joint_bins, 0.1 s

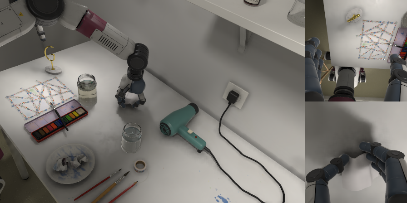R joints 138 -2 -43 70 -128 63 18, 704 -425 761, -1 8 -100, -39 92 8, 31, tips 0 -22 143, 23 15 144, 0 27 146, -23 38 147. L joints 148 7 84 94 120 87 -6, 527 -57 976, 0 0 -100, 0 -100 0, 126, tips 0 76 145, 23 -74 147, 0 -74 147, -23 -74 147. Torso joints 66. Camera 173 -947 1481, 58 45 -68, 69 -71 13

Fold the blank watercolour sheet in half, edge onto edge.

128 128 128 127 128 129 129 138 128 121 128 128 133 128 128 134 128 128 134 128 128 128 128 127 128 128 128 255 128 128 128 128 128 128 128 128 128 128 128 128 128
